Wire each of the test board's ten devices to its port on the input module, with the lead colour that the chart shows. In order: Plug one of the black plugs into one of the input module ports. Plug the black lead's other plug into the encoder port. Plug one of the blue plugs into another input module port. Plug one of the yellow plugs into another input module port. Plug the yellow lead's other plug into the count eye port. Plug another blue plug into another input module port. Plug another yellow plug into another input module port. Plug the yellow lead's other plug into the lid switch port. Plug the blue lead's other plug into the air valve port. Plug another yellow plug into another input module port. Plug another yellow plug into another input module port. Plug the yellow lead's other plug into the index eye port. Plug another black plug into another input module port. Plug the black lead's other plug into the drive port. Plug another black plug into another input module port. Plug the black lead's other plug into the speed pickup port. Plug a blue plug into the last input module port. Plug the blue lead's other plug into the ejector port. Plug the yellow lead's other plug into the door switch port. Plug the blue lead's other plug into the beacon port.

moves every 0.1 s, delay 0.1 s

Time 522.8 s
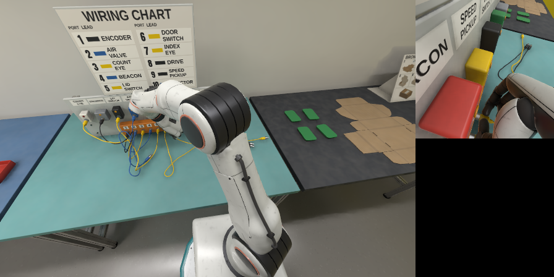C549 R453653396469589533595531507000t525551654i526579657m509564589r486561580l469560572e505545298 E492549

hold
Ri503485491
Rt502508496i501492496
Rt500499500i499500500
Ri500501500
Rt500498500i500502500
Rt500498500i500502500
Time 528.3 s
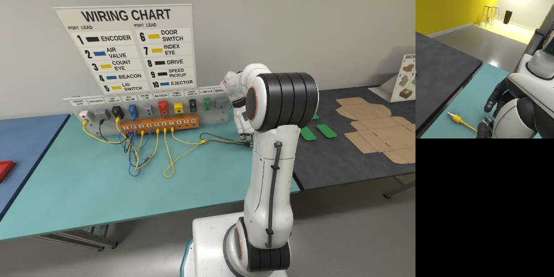C548 R564647389533593518524510403012t524543654i525590656m509562605r486557594l470556585e533544316 E492549

R534508510499509499500
R523506508500506498500
R510503504
hold
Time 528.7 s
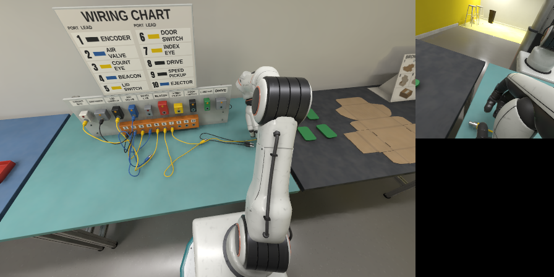C548 R576651392535593512511508401012t524543654i525590656m509562605r486557594l470556585e537549323 E492549

hold
R500498499501500500500
R500499499
R499501499500500500500
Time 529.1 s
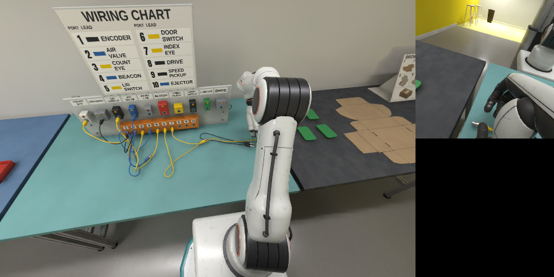C548 R577651393536592513511509401012t524543654i525590656m509562605r486557594l470556585e538549323 E492549

R498504499499500500500
R497508500
R495511500498499499500
R494513499
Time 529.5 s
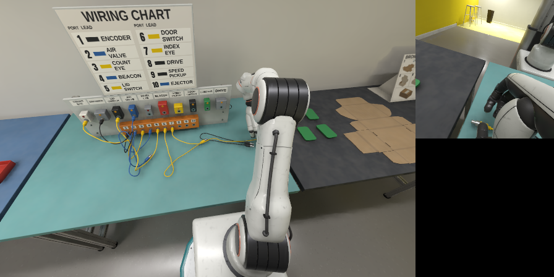C548 R576654393536592511511508401012t524543654i525590656m509562605r486557594l470556585e537551325 E492549

R496514499499500500500
R498512499
R499510499
R500507499
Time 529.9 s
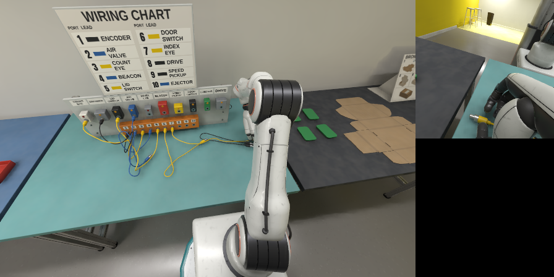C548 R575660393537592510511506401012t524543654i525590656m509562605r486557594l470556585e537553328 E492549

hold
hold
hold
hold
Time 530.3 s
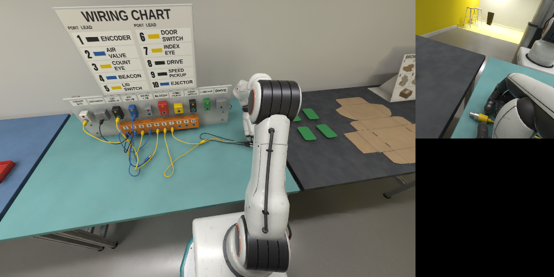C548 R575661393537592510511506401012t524543654i525590656m509562605r486557594l470556585e537553328 E492549

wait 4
R500500499
hold
R500501499
R501501498
R501501498
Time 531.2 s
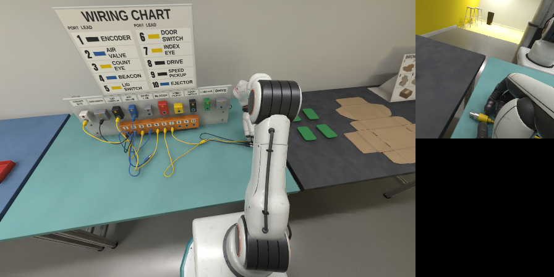C548 R575662393537592510511506401012t524543654i525590656m509562605r486557594l470556585e537553328 E492549

R501501499
R501502499
R500499499
hold
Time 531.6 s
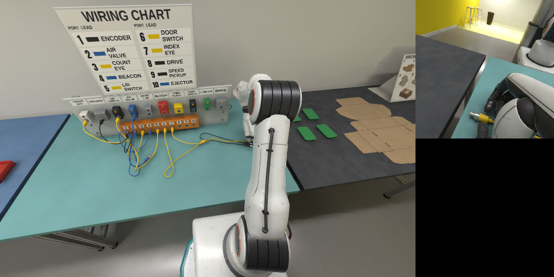C548 R575662393537593510511506401012t524543654i525590656m509562605r486557594l470556585e537553328 E492549

hold
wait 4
Rt500505500i500495500
hold
hold
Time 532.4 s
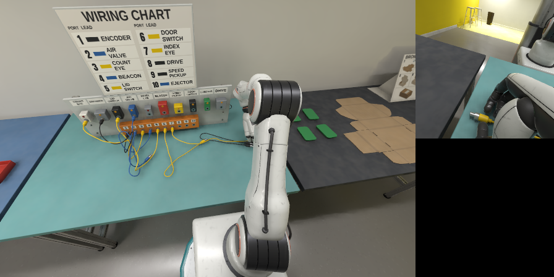C548 R575662393537592510511506401007t524546655i525587656m509562605r486557594l470556585e537553328 E492549

Rt500502500i501495500
Rt500502500
Rt500502500i501495500
Rt500503500i500495500
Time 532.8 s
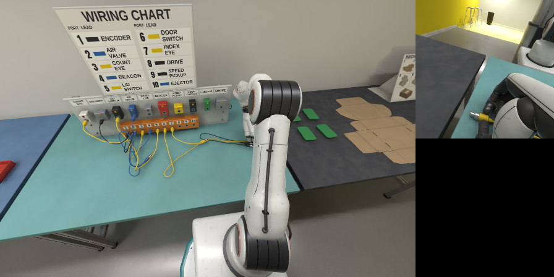C548 R575662393537592510511506401002t524549655i526582657m509562605r486557594l470556585e537553328 E492549

R501500499t500504500i499500500
Rt500502499i500498499r500500499l500500499
R500501499t501505497i501495497m500500496r500501496l501500496
Rt501507496i502490495r500500496
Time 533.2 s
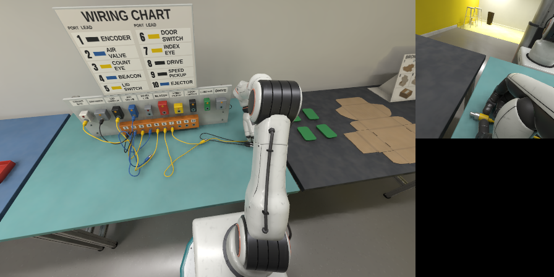C548 R575662393537592510511506401000t524550655i526582657m509562605r486557593l470556584e537553328 E492549

R500500499m500500495r500500496l501501496
Rt501509497i502491496m500500495r500500496l501501496
Rr500500496
Rm500500496r500501496l500501497
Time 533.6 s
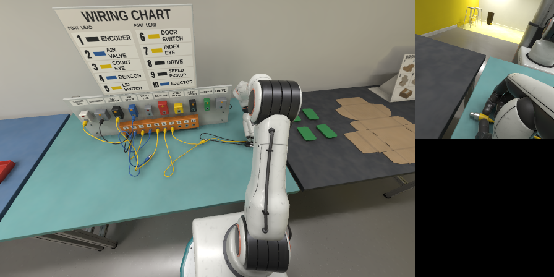C548 R575662393537592510511506401000t525551654i527580656m509562598r486557587l471557578e537553328 E492549

Rm500500496r500501496l500501497
hold
R501501499m500500496r499501496l500501497
Rm500500496l500501497
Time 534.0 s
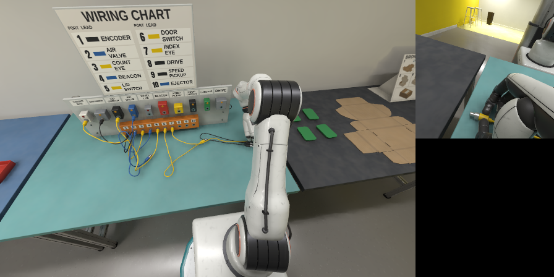C548 R575662393537592510511506401000t525551654i527580656m509562593r486558583l470558575e537553328 E492549

R500500499
Rm500501497r500502498l500501499
hold
hold
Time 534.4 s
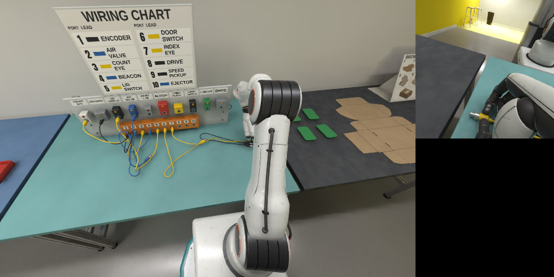C548 R575662393537592510511506401000t525551654i527580656m509563589r486559580l469559573e537553328 E492549

hold
hold
hold
hold
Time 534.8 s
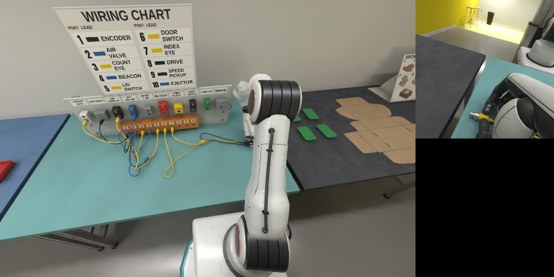C548 R575662393537592510511506401000t525551654i527580656m509564589r486560580l469560573e537553328 E492549

hold
hold
hold
hold
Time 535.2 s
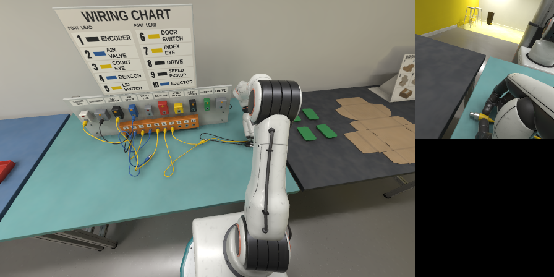C548 R575662393537592510511506401000t525551654i527580656m509564589r486560580l469560573e537553328 E492549

hold
hold
hold
hold
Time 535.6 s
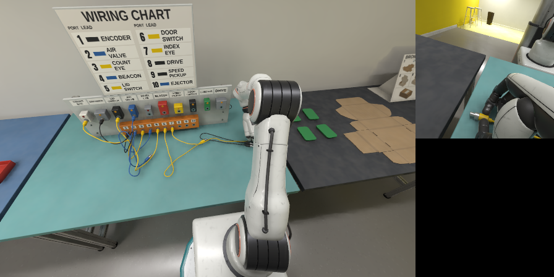C548 R575662393537592510511506401000t525551654i527580656m509564589r486560580l469560573e537553328 E492549

R500499499
R500496499
R500493499
R496488496500499500500
R489485490501497500500
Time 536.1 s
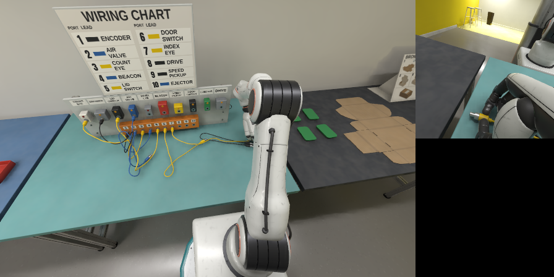C548 R575660392537593510512506401000t525551654i527580656m509564589r486560580l469560573e537552326 E492549

R479481483501495500500
R471478477501494500500
R469478475501493500500
R469480474501492500500
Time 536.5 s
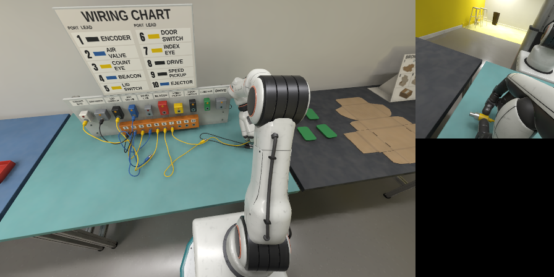C548 R566653386536592514518508402000t525551654i527580656m509564589r486560580l469560573e533545317 E492549

R468482476500490500500
R465483477499488500500
R464484479498488499500
R464484480498487499500
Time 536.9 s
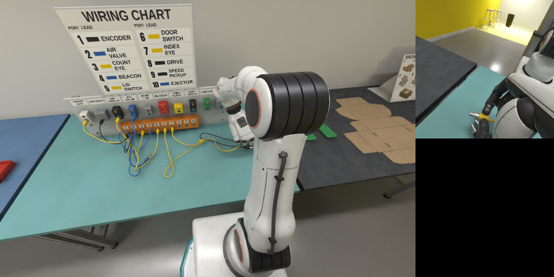C548 R550644375533592522536509407000t525551654i527580656m509564589r486560580l469560573e527536299 E492549

R464484481498486500500
R464483481498487500500
R464483481498487500500
R463483480499487500500
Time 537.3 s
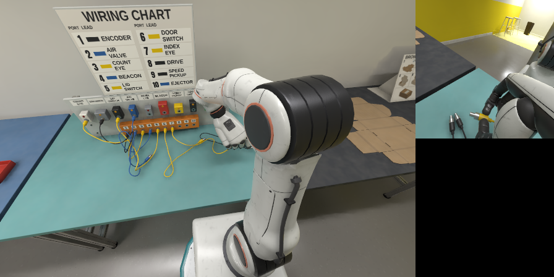C548 R536638368530592526553507415000t525551654i527580656m509564589r486560580l469560573e526533290 E492549

R462482481499486500500
R462483484498486500500t501509496i501490495r499501499
R460487489498486500500
R458492493499486500500
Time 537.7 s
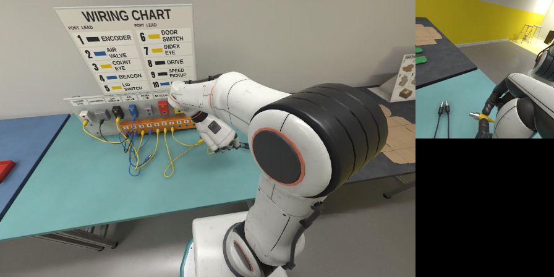C548 R516629360523592531572505431000t524551654i526580656m509564589r486560579l469560572e526531280 E492549

R458495495499485500500
R459496496499485500500
R458496498499485499500
R458496500499485499500
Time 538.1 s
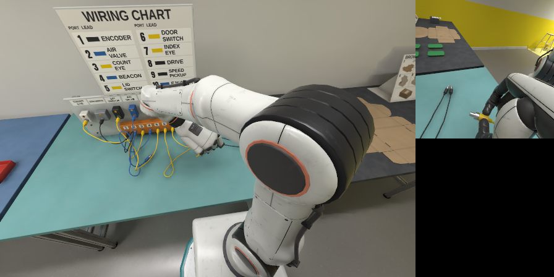C548 R497627358518592535586503449000t524551654i526580656m509564589r485561579l469560572e521532280 E492549

R457495500499484500500
R458494500500484501500
R458494499500485500500
R459495499500485500500
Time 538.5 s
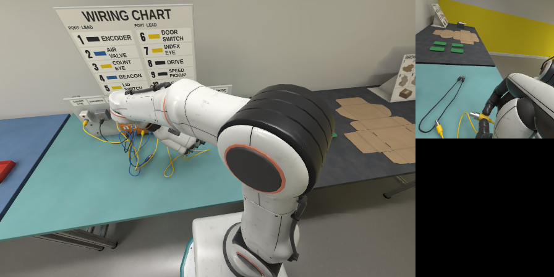C548 R478625358511592537595501470000t524551654i526579656m509564589r485561579l469560572e515533282 E492549

R459497503499486500500
R460497509500487501500
R463499517500490501500
R466500523500493501500
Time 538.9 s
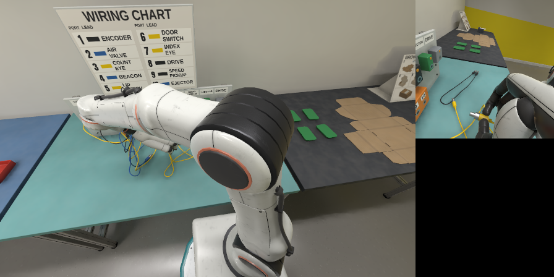C549 R462625355504593538599499490000t524551654i526579656m509564589r485561579l469560572e509538281 E492549

R466503528500494501500
R466504529501494502500
R466504529501494502500
R465503529501495501500
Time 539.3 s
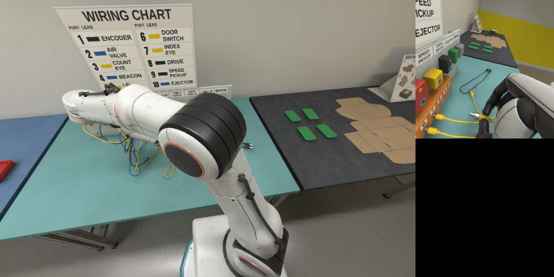C549 R446626367501593537600499499000t524551654i526579656m509564589r485561579l469560572e496545288 E492549

R467504530501495501500
R472504531501495501500
R483502528
R494500522
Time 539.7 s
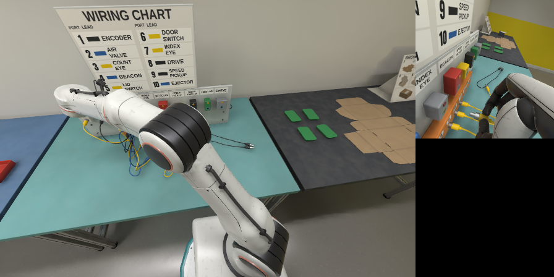C549 R432628379500593537600498505000t524551654i526579656m509564589r485561579l469560572e485556296 E492549

R499499515502499502500
R500499510
R500499506
R500499504
